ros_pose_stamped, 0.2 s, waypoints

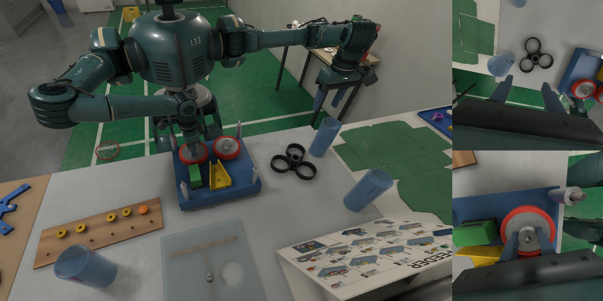R 308 -27 111, 1 0 -100, -100 -5 -1, 35. L 417 412 292, 0 0 -100, -7 -100 0, 60. Base. Camera 826 -76 693, -62 22 -76, 32 95 1
right_pose: {position: {x: 0.3084, y: -0.0272, z: 0.1109}, orientation: {x: -0.725, y: 0.688, z: -0.002, w: 0.002}}
right_gripper: {position: 0.0355}
left_pose: {position: {x: 0.4167, y: 0.4118, z: 0.2922}, orientation: {x: 0.999, y: -0.036, z: 0.000, w: 0.001}}
left_gripper: {position: 0.0597}
base: {forward: 0.0000, left: 0.0000, turn_left: 0.000}

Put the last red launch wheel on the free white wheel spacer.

right_pose: {position: {x: 0.3077, y: -0.0291, z: 0.1089}, orientation: {x: -0.725, y: 0.688, z: -0.001, w: 0.001}}
right_gripper: {position: 0.0000}
left_pose: {position: {x: 0.4170, y: 0.4114, z: 0.2912}, orientation: {x: 1.000, y: -0.031, z: 0.000, w: 0.000}}
